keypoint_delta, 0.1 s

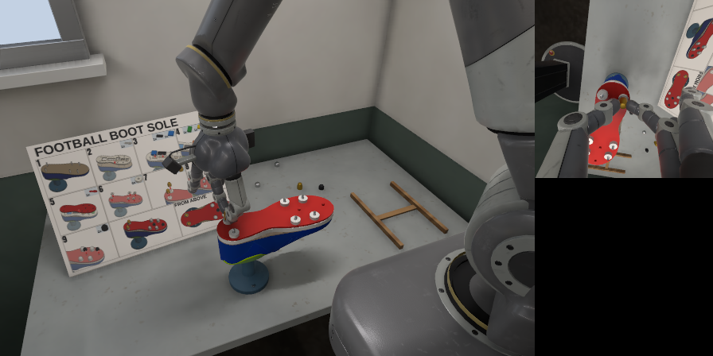R -86 459 532, 0 100 0, -54 0 84, 8, tips 0 -18 176, 30 103 174, 0 13 178, -30 96 176. Base. Camera 656, -1 59 81, 100 2 0

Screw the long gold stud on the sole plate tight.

R498500500487500502512500495t500509496i500505496m500487495r500500500 B500500500
